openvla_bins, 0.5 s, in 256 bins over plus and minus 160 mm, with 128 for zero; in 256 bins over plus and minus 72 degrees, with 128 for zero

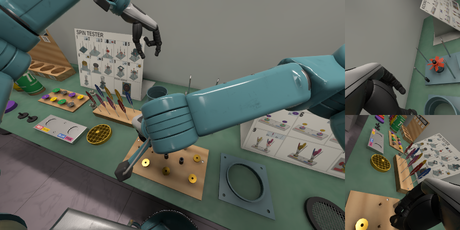R -77 80 360, 0 65 76, -58 -62 53, 6, tips 16 35 124, 21 56 125, 4 57 125. L -84 -226 423, 0 65 76, -91 31 -27, 22, tips 15 -21 125, 15 -73 126, 7 -44 74. Base. Head 12 49. Camera 426, 0 -65 -76

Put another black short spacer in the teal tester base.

166 74 115 127 133 135 0 128 128 128 128 127 128 128 127 127 128 128 128 128 128 128 59 128 128 128 128 128 128 128 128 128 128 128 128 128 128
